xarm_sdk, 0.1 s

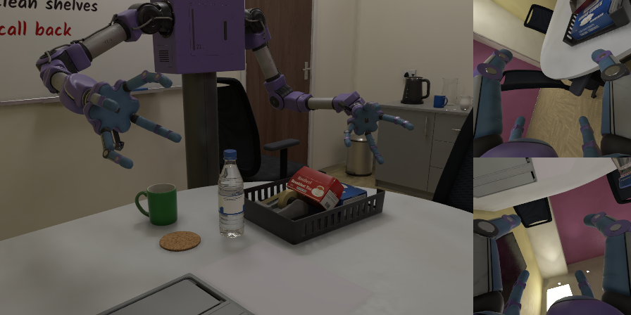R 715 -604 307, 97 17 -17, 6 51 86, 166, tips 0 -92 179, 93 0 179, 0 93 179, -93 0 179. L 708 276 153, 81 -50 -29, -57 -78 -24, 195, tips 0 110 179, 110 0 179, 0 -110 179, -110 0 179. Camera 1499 -977 456, -76 60 -26, 62 78 -2
right.set_servo_cartesian([714.7, -604.4, 307.4, 101.0, 29.4, 105.1])
right.set_gripper_position(721)
right.move_thumb(0.0, -92.4, 178.8)
right.move_index(92.9, -0.1, 178.8)
right.move_middle(0.0, 92.9, 178.8)
right.move_ring(-92.9, -0.1, 178.8)
left.set_servo_cartesian([707.7, 275.5, 153.0, -140.1, -67.7, -74.0])
left.set_gripper_position(850)
left.move_thumb(0.0, 109.8, 178.8)
left.move_index(109.9, 0.0, 178.8)
left.move_middle(0.0, -109.9, 178.8)
left.move_ring(-109.9, 0.0, 178.8)

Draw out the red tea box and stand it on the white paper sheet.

right.set_servo_cartesian([737.4, -607.6, 313.2, 93.0, 29.8, 94.6])
right.set_gripper_position(720)
right.move_thumb(0.0, -92.5, 178.8)
right.move_index(92.7, -0.1, 178.4)
right.move_middle(0.0, 92.7, 178.4)
right.move_ring(-92.7, -0.2, 178.4)
left.set_servo_cartesian([707.8, 275.6, 153.0, -140.1, -67.7, -74.0])
